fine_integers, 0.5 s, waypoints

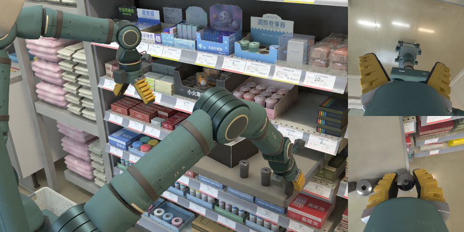R 724 -298 41, 52 0 -85, -1 -100 0, 30. L 494 107 312, 0 0 -100, 0 -100 0, 87. Camera -276 -734 796, 67 60 -44, 64 -77 -7
72358,-29804,4073,30236,-118,8465,2974,49383,10680,31234,31415,1,5,8696

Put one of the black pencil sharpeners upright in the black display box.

72738,-28948,10791,30240,-391,8337,2560,49404,10674,31231,31415,1,2,8702
